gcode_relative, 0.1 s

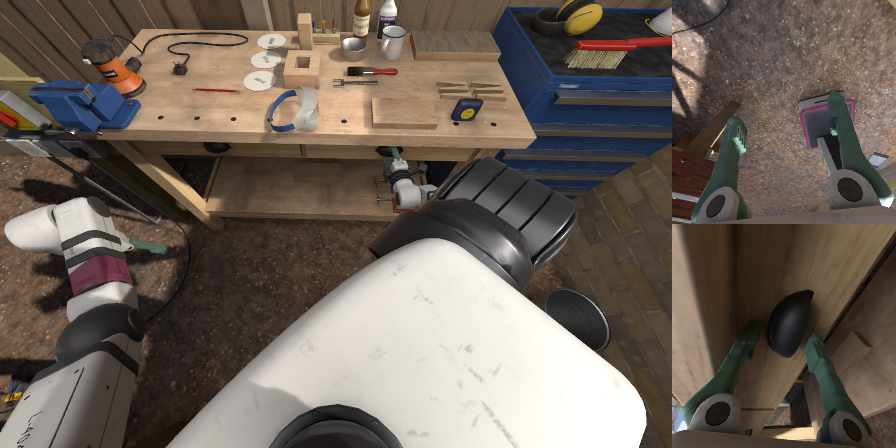R 392 -588 770, 80 -58 -12, -9 7 -99, 56. L 562 212 819, 0 0 -100, 0 -100 0, 100. Camera 96 -43 1382, 32 -30 -90, -69 -73 0

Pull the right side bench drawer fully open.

T1 G91 G1 X-0.4 Y0.3 Z0.2 A0.0 B0.0 C0.0 S16.3
